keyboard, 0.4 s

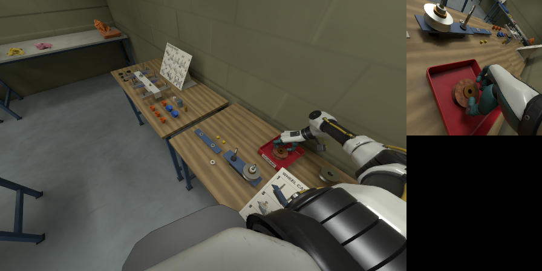R 430 639 435, 0 100 0, -94 0 35, 26, tips 16 18 107, 16 75 107, 6 44 74, -10 41 65, -21 39 59. Base. Head -22 50. Camera 692, 0 77 64, 100 0 0

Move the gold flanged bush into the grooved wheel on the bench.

> f5 s1 z3 little -1 1 0
